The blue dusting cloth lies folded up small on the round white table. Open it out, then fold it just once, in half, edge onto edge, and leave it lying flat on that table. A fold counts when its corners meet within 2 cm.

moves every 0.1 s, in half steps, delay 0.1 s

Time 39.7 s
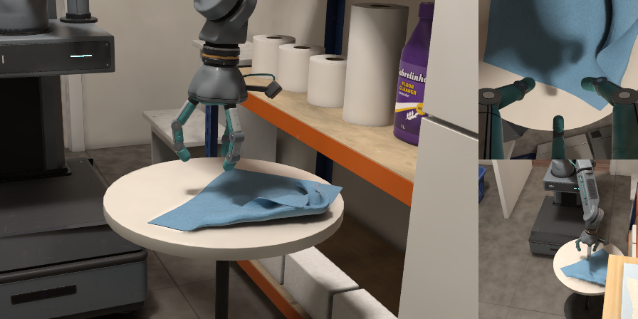C519 R490590520494600496452493412073t500455647i539522647m462523647e446482566

R469500506506540499500
R478500505504528501500
hold
hold
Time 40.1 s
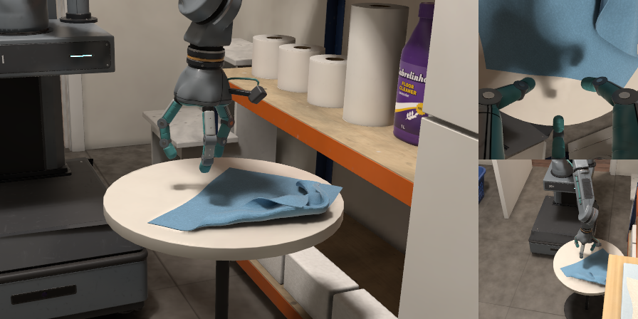C519 R485591522494600501431496428073t500455647i539522647m462523647e444480565

hold
hold
hold
R503510497500506500500
R508524494500512500500
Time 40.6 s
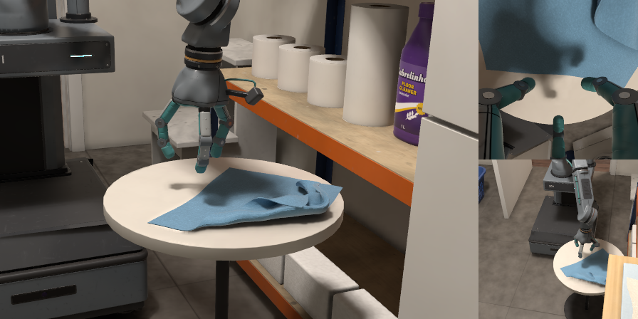C519 R484591522493600502429496430073t500455647i539522647m462523647e443480565

R512540489500518500500
R516550487500522500500
R515552489500520500500
R510546490498516499500
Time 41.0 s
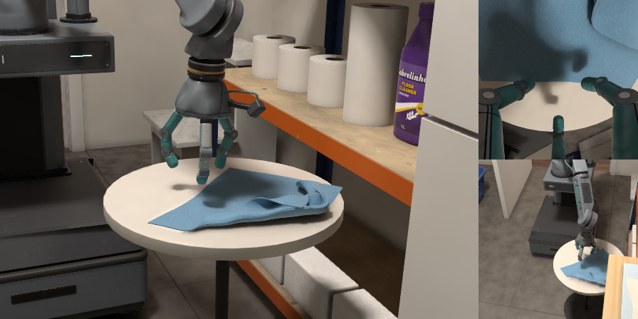C519 R486596520493600503423496436073t500455647i539522647m462523647e445487563

R507536495500510497500
R503528497
R500518500
R500510500500500500500
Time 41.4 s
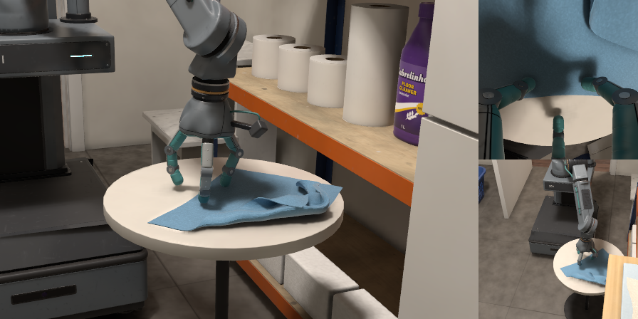C519 R487603519494600503419497441073t500455647i539522647m462523647e446493562

R503506505500492500500
R511504509500484500500
R520504517502470501500
R531504523502458501500
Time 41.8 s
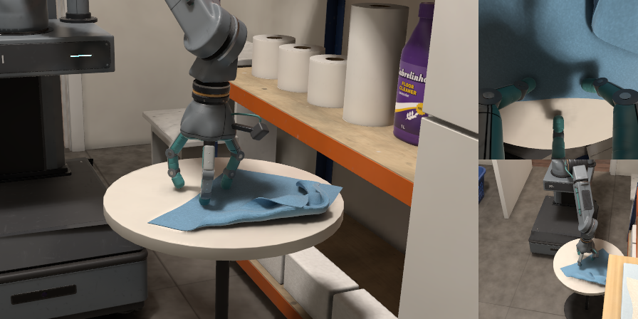C519 R488604519494600502421497439073t500456646i538523646m462523647e446494562

R543504530502444501500
R552504538502432501500
R558504543502422501500
R561504545500418500500
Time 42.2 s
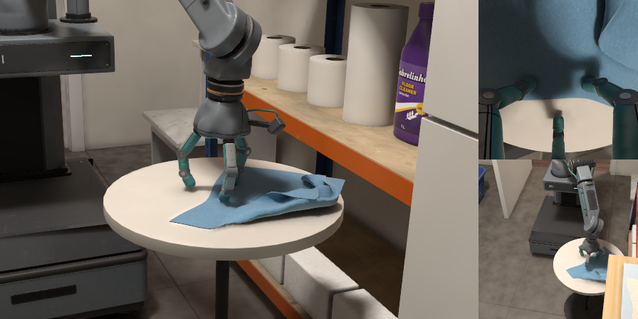C519 R494604523493600501439497421072t500456646i538523646m462523647e450496565

R564504545500416500500
R564504548500418500500
R572504554502428501500
R581504565500440503500
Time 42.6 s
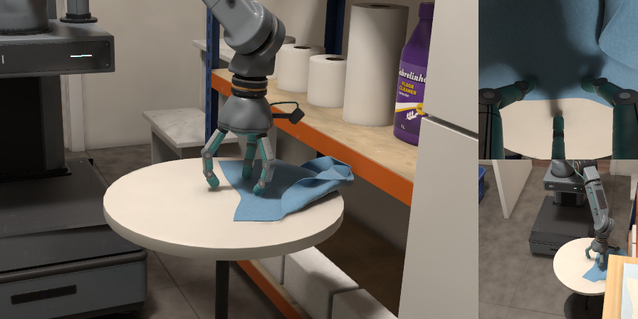C519 R504604529494600498479496402072t500456646i537523646m462523647e455498571

R586504569499450502500
R583504569500460500500
R568504556500468500500
R550504544500478500500
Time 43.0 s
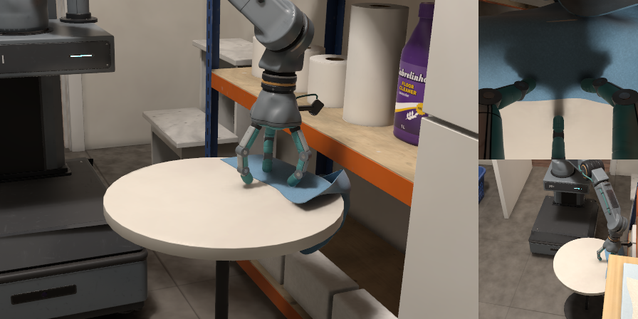C519 R517604539495600496508496400072t500456646i537523646m462523647e461505578

R530504527500486500500
hold
hold
hold
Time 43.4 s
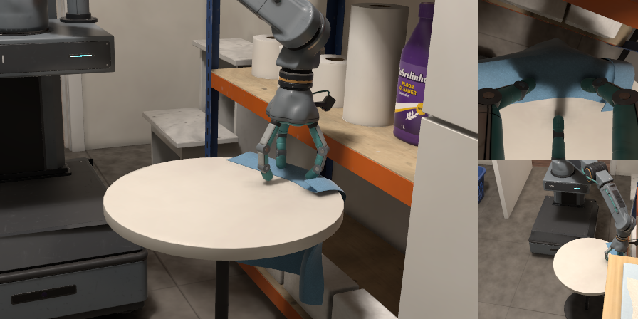C519 R524604543495600495518496402072t500456646i537523646m462523647e464510581

hold
R496504502
R484504492
R467504478
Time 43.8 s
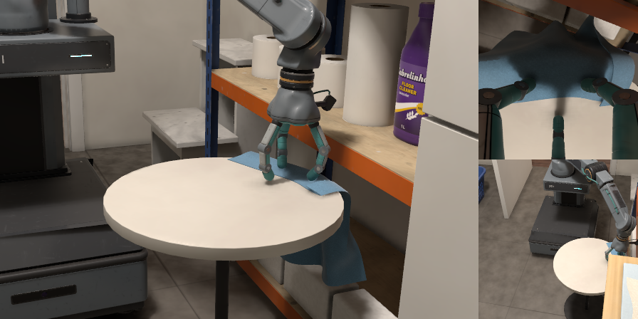C519 R524604544495600495518496402072t500456646i537523646m462523647e464510581

R442504454500502503500
R420504436500504503500
R403504422
R393504416499504502500
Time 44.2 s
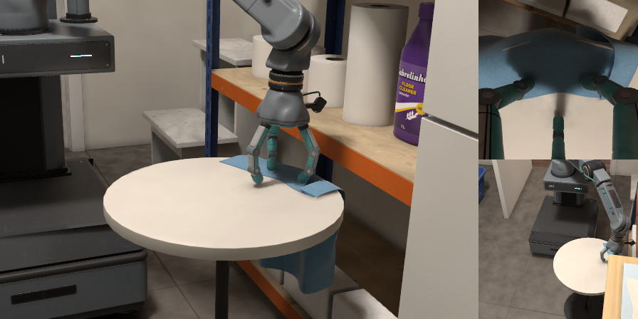C519 R518604538495600496517497402074t500454646i540521646m462523647e461505578

R387504414499506502500
R385504413
R385504410500504503500
R385504410500504503500
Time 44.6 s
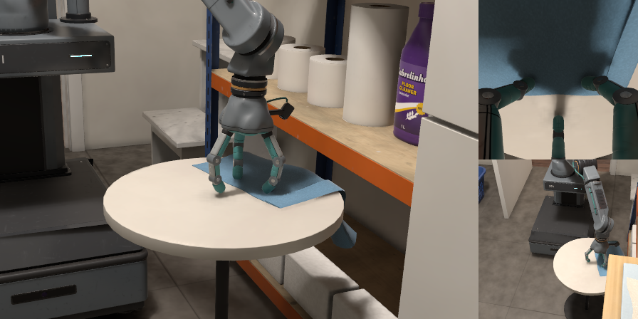C519 R501604525496600496515496401074t500455646i540522646m462523647e453497569

R385504410499506502500
R385504413
R390504417499504502500
R400504423500504503500
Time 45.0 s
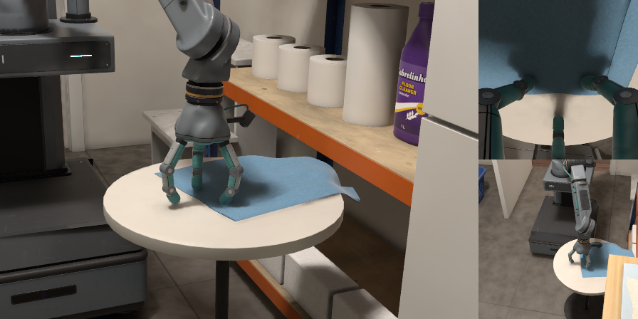C519 R484604512496600496512496401074t500454646i540522646m462523647e444493559

R417504437
R437504453
R460504472499502502500
hold
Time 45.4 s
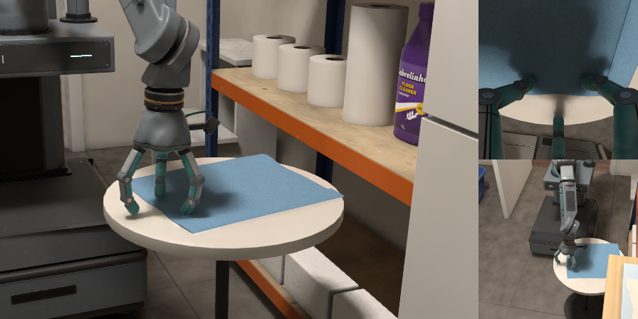C519 R470604501495600496510497401074t500455646i540522646m462523647e436492553

R493492496504500495500
R500478503509500489500
R506456508517500480500
R511440509520500473500
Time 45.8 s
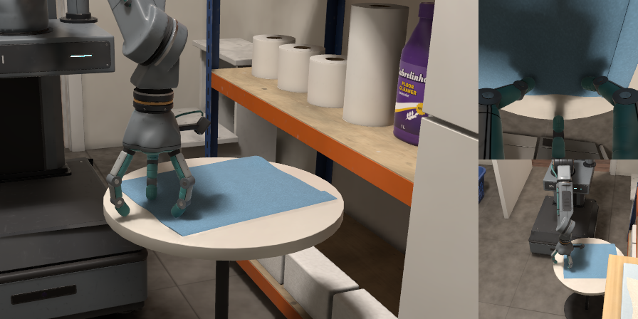C519 R468603500497600498510498400074t500455647i540522647m462523647e433492551

R511442509519500474500
R509454508516500477500
R506470505
R503484503506500492500
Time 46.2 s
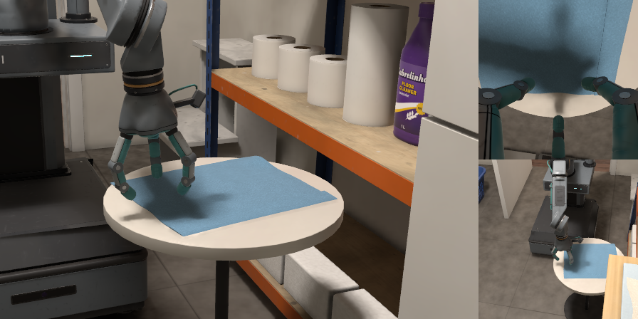C519 R470595501511599507510506401074t500455647i539522647m462523647e429486550

R502492501
hold
hold
hold
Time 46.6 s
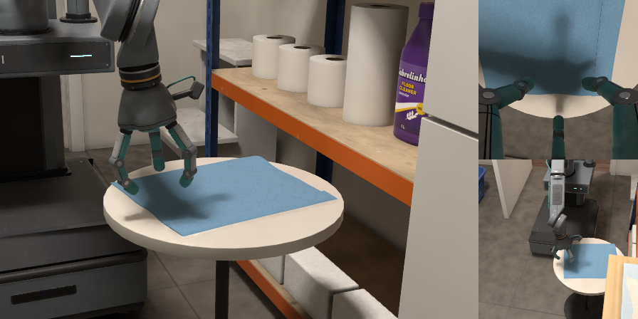C519 R471593502514599510510509401074t500455647i539522647m462523647e428486550

R505498519499508502500
R512500539497518503500
R524502569492532506500
R533504595491546508500
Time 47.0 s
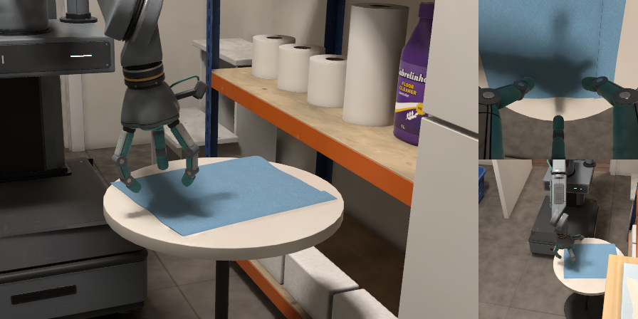C519 R472593505513599509505508400074t500455647i539522647m462523647e429484551

R544506622488558511500
R549508639487566513500
R549516639487560513500
R540524627490550510500
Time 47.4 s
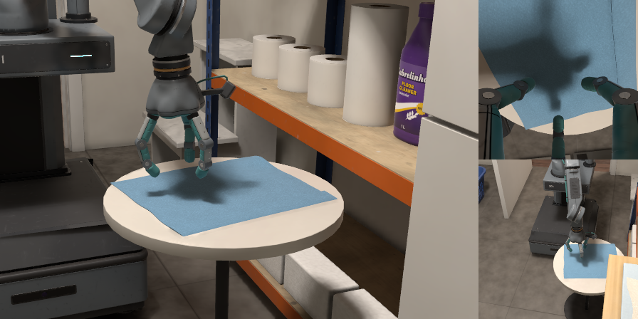C519 R479595523508600499474501403074t500455647i539522647m462523647e437475561

R529534600493532505500
R520538573
R510540545
R504536524
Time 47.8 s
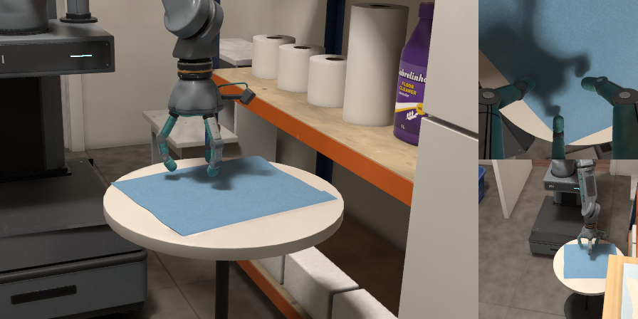C519 R484601538504600494458496410074t500455647i539522647m462523647e446474571

R500524510
R502512501
R507506488
R519506471
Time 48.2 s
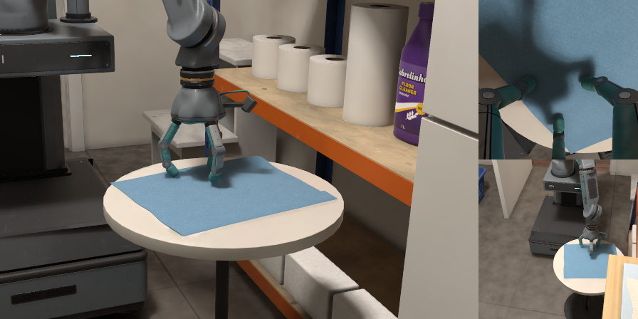C519 R485604540504600494457496410074t500455647i539522647m461523646e448476572

R532504449
R546504429
R557504412
R563504402
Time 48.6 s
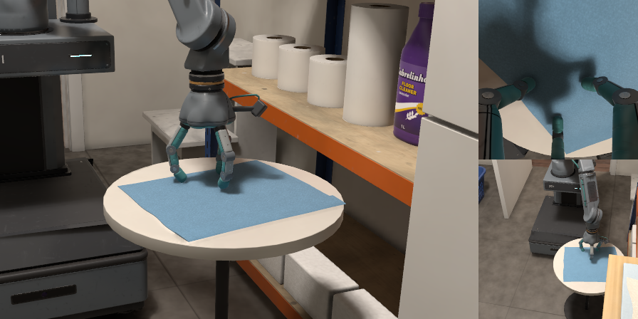C519 R490604532503600494457496410074t500455646i539522647m460522646e448481570

R566504396
R567504394497500497500
R567502394488500490500
R564500397477500481500
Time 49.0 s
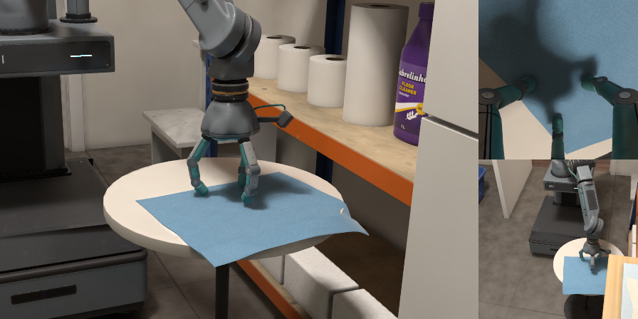C519 R500604516503600494457496410074t500455646i539522647m460522646e449495564

R559498404468500476500
R553498414466500475500
R545500430469500477500
R532500449477500481500
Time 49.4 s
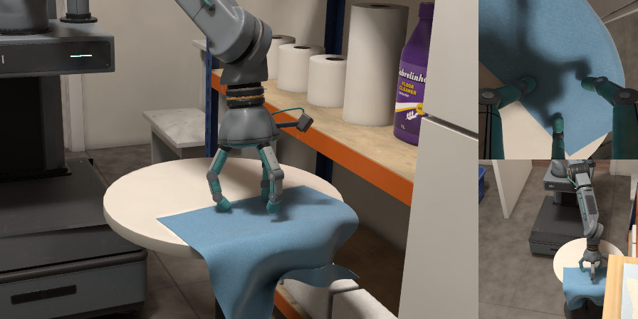C519 R510603501514597479456487411074t500455646i539522647m462522646e449506562

R520502467
hold
Rt500500501
hold
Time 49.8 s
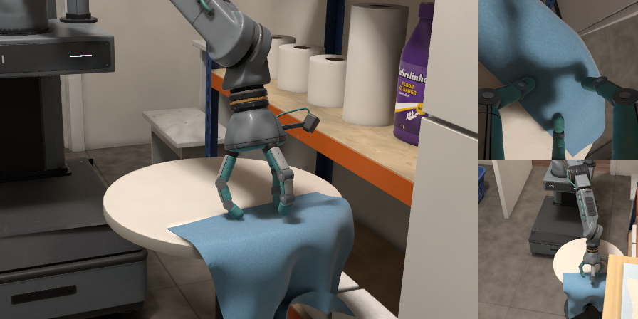C519 R513602496519594472455483412073t500455646i539522647m462523646e449509562

hold
hold
Rt500499500
hold
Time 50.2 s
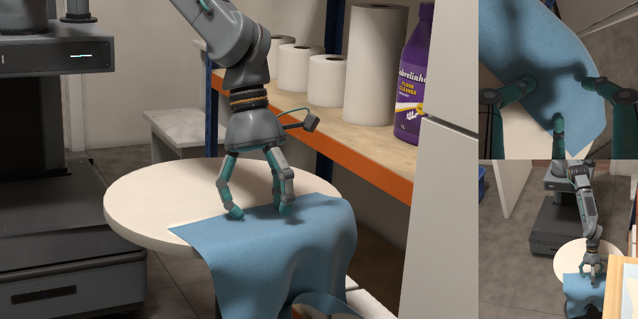C519 R513602496520594472455483412073t500455647i539522647m462523646e449509562

Rt500498499
hold
hold
hold
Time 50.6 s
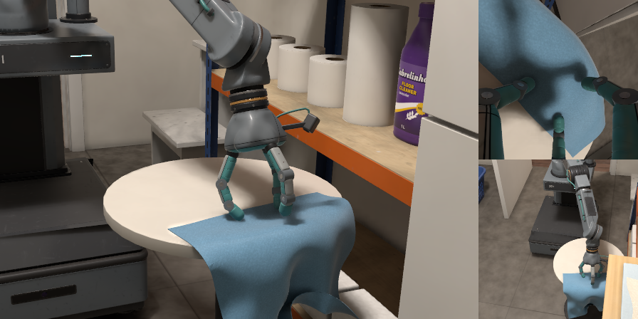C519 R513602495520594472455483412073t500454646i539522647m463523646e449509562

Rt500500501
Rt500500502
hold
Rt500500502
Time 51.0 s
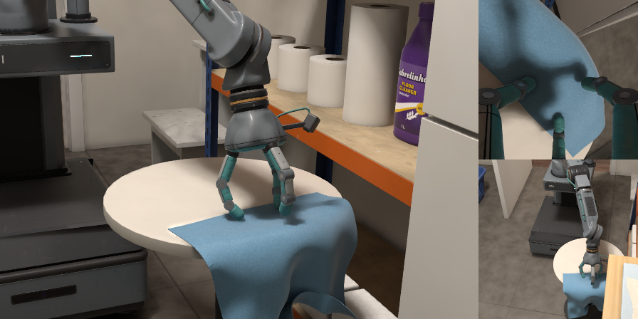C519 R513602496520594472455483412073t500455647i539522647m463523646e449509562

hold
hold
Rt500499499
Rt500498498
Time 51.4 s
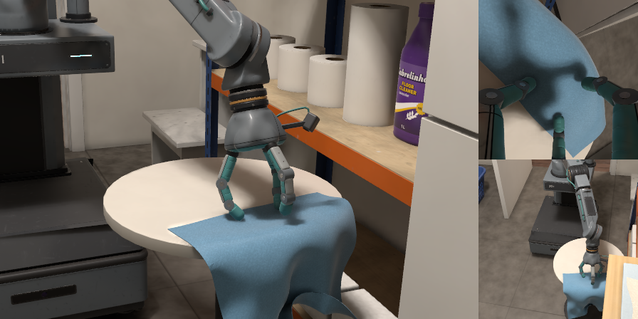C519 R513602496520594472455484412073t500456648i539522647m462523647e449508562

Rt500498497
hold
hold
Rt500500501
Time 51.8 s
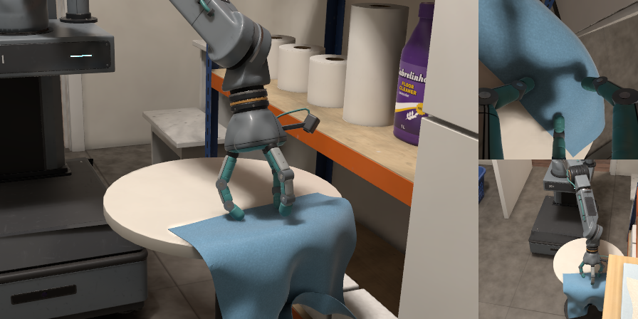C519 R513603496519594471455483412073t500454645i539522647m463523646e449509562

Rt500501502
hold
Rt500502502
Rt500502502
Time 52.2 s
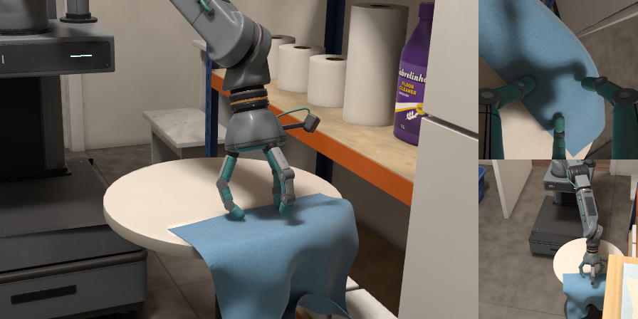C519 R513602496520594472455483412073t500455646i539522647m463523646e449509562

hold
hold
hold
Rt500499499
